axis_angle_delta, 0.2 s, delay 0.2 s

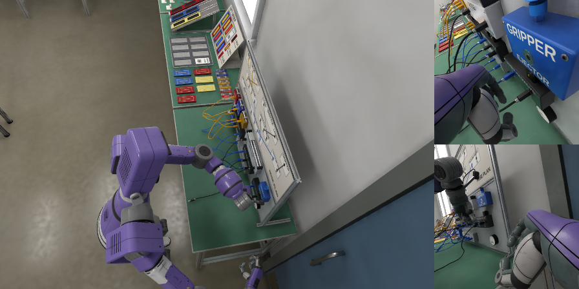R 475 -264 120, -10 86 -50, 80 37 47, 12, tips 18 28 106, 18 66 108, 6 43 74, -10 40 66. L 543 23 164, 21 -13 -97, -16 -98 10, 9, tips 18 -29 107, 18 -64 108, 6 -44 74, -10 -40 66. Base. Camera 167 -446 1576, 17 50 -85, 98 -19 8

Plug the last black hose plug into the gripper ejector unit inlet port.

right position: 0.0 0.0 0.0; gripper: 1.2; thumb: 0.0 0.0 0.0; middle: 0.0 0.0 -0.1; ring: 0.0 0.0 -0.1
left position: -4.0 -1.5 0.4; rotation: -0.16 0.00 -0.99 14.7; gripper: 1.0; thumb: 0.0 0.0 0.0; index: 0.0 0.1 0.0; middle: 0.0 0.0 0.0; ring: 0.0 0.0 0.0
